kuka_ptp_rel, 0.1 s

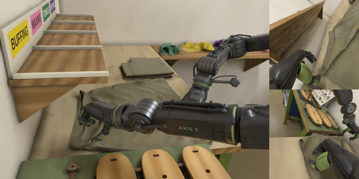R joints 70 -2 -88 79 71 -51 -2, 404 203 16, 0 0 -100, 14 99 0, 10, tips 15 29 125, 15 65 125, 6 43 74, -10 40 66, -21 39 60. L joints 69 62 -84 68 99 -9 -34, 661 457 72, 52 13 -85, -81 38 -44, 49, tips 15 -15 124, 24 -79 125, 6 -79 125, -10 -40 66, -22 -40 59. Torso joints 378. Base. Camera 328 898 477, 37 -82 -44, -90 -43 5

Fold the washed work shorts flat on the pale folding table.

R: PTP_REL {A1 0.48, A2 0.05, A3 0.45, A4 0.25, A5 0.77, A6 -0.56, A7 -0.57}
R: GRIP(30.9)
R: SET_thumb({thumb_x 0.0, thumb_y -4.0, thumb_z 0.1})
R: SET_index({index_x 0.1, index_y 3.9, index_z 0.3})
L: PTP_REL {A1 -0.30, A2 -0.44, A3 0.66, A4 -0.77, A5 0.54, A6 -0.41, A7 -1.18}
L: GRIP(43.0)
L: SET_thumb({thumb_x 0.0, thumb_y -1.5, thumb_z 0.0})
L: SET_index({index_x 0.0, index_y 1.4, index_z 0.0})
L: SET_middle({middle_x 0.0, middle_y 1.5, middle_z 0.0})
